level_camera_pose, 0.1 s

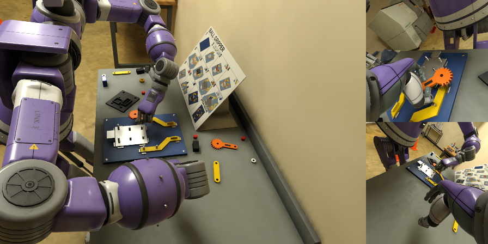R 14 636 363, 0 100 -4, -31 3 95, 50, tips 15 14 125, 23 79 126, 7 80 125, -10 40 66. L -82 689 692, -6 100 1, 45 2 90, 7, tips 18 -31 106, 18 -62 108, 6 -45 63, -10 -43 56. Base. Camera 1575, 7 70 71, 100 -10 0
R503659341500600496469503595050t500500500i500500500m500500500r500500500 L480672423494600501545502590007t500500500i500500500m500500500r500500500 B500500500

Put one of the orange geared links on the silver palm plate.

Rt500500499r500500499 L479672409494600501553502585000t500492497i502511494r500501501
